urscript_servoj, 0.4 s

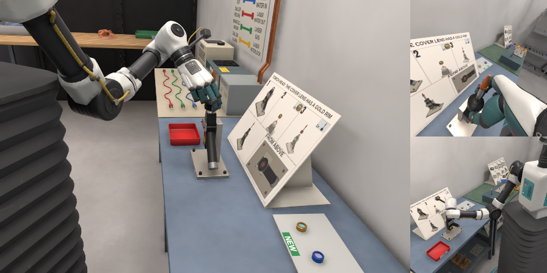R joints 28 -2 81 -47 -113 121, 475 -352 209, 29 -24 -93, -64 -77 0, 43, tips 15 18 125, 24 76 126, 6 76 125, -10 40 66, -21 39 59. Torso joints 424. Base. Camera -329 -638 507, 84 31 -43, 37 -93 6
servoj([0.4840, -0.0274, 1.4116, -0.8134, -1.9647, 2.1139])
rq_move(140)
set_thumb([0.015, 0.018, 0.125])
set_index([0.024, 0.076, 0.126])
set_middle([0.006, 0.076, 0.125])
set_ring([-0.010, 0.040, 0.066])
set_little([-0.021, 0.039, 0.059])
set_torso([0.424])
set_base([0.000, 0.000, 0.0000])

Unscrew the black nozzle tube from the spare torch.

servoj([0.4770, -0.0290, 1.4214, -0.8141, -1.9556, 2.0995])
rq_move(168)
set_thumb([0.015, 0.023, 0.125])
set_index([0.024, 0.070, 0.126])
set_middle([0.006, 0.071, 0.125])
set_little([-0.021, 0.040, 0.060])
set_base([0.000, 0.000, -0.0005])
